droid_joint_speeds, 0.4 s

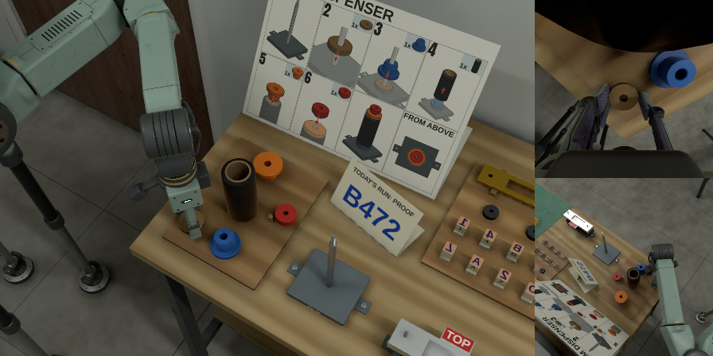R joints -62 96 80 130 79 93 82, 588 -23 29, 0 -1 -100, 50 -87 1, 46. Torso joints 582. Camera 871 -544 1005, -14 54 -83, 98 19 -4

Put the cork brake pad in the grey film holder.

[0.01, 0.10, -0.19, -0.07, -0.19, 0.10, 0.01, 0.66, 0.000]
